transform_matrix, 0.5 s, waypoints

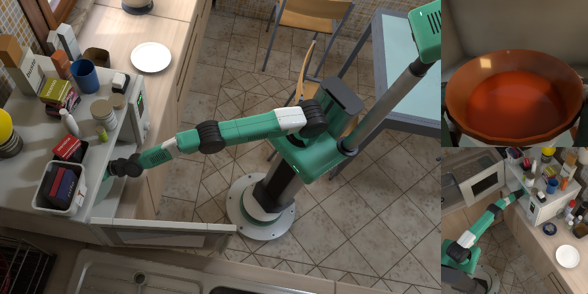R 888 -371 96, 81 -52 -29, -54 -84 0, 126, tips 18 -72 146, 18 71 146, -18 65 148, -18 -64 148. Camera 833 315 1368, -34 -33 -88, -81 58 10
matrix: 0.245 -0.540 0.805 0.888 -0.154 -0.842 -0.518 -0.371 0.957 0.003 -0.290 0.096; gripper: 0.126; thumb: 0.018 -0.072 0.146; index: 0.018 0.071 0.146; middle: -0.018 0.065 0.148; ring: -0.018 -0.064 0.148

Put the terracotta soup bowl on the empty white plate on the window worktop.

matrix: 0.243 -0.540 0.806 0.887 -0.156 -0.842 -0.517 -0.372 0.957 0.000 -0.289 0.114; gripper: 0.111; thumb: 0.018 -0.052 0.151; index: 0.018 0.035 0.152; middle: -0.018 0.026 0.149; ring: -0.018 -0.022 0.149
